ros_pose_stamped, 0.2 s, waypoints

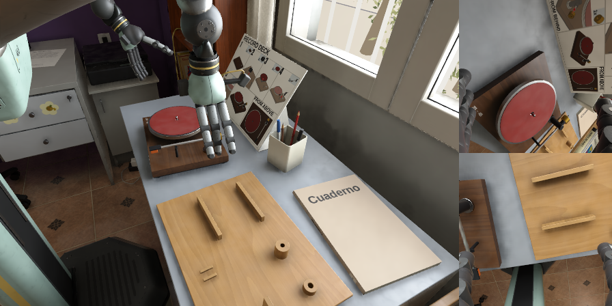R 454 -176 224, 0 0 -100, -12 -99 0, 126, tips 0 -76 145, 23 102 129, 0 74 147, -23 101 131. L 451 328 213, 51 -35 -79, 65 -44 62, 126, tips 0 75 145, 23 -74 147, 0 -74 147, -23 -74 147. Base. Camera 260 -687 592, 34 70 -63, 90 -44 0
right_pose: {position: {x: 0.4536, y: -0.1762, z: 0.2242}, orientation: {x: 0.998, y: -0.062, z: 0.002, w: 0.002}}
right_gripper: {position: 0.1261}
right_thumb: {thumb_x: 0.0000, thumb_y: -0.0760, thumb_z: 0.1449}
right_index: {index_x: 0.0230, index_y: 0.1023, index_z: 0.1290}
right_middle: {middle_x: 0.0000, middle_y: 0.0741, middle_z: 0.1466}
right_ring: {ring_x: -0.0230, ring_y: 0.1011, ring_z: 0.1305}
left_pose: {position: {x: 0.4511, y: 0.3280, z: 0.2131}, orientation: {x: 0.835, y: 0.444, z: 0.150, w: 0.289}}
left_gripper: {position: 0.1261}
left_thumb: {thumb_x: 0.0000, thumb_y: 0.0753, thumb_z: 0.1454}
left_index: {index_x: 0.0230, index_y: -0.0741, index_z: 0.1470}
left_middle: {middle_x: 0.0000, middle_y: -0.0743, middle_z: 0.1469}
left_ring: {ring_x: -0.0230, ring_y: -0.0741, ring_z: 0.1469}
base: {forward: 0.0000, left: 0.0000, turn_left: 0.000}

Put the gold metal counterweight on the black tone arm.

finished: true
